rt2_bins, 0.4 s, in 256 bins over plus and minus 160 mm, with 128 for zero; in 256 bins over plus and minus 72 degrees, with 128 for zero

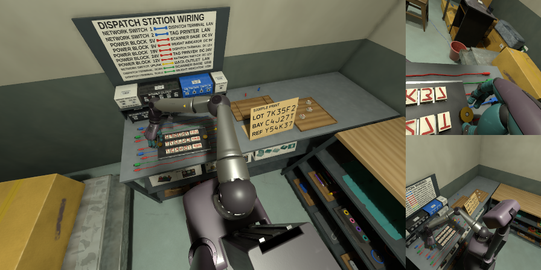R 505 250 59, -5 -7 -100, -70 72 -2, 34, tips 15 22 124, 24 71 125, 6 71 125, -10 39 64, -21 39 59. Base. Camera 12 131 772, 53 -18 -83, -32 -95 0

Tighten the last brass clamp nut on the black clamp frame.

0 127 128 128 124 130 214 165 128 128 128 128 128 128 128 128 128 128 129 129 128 128 128 128 128 128
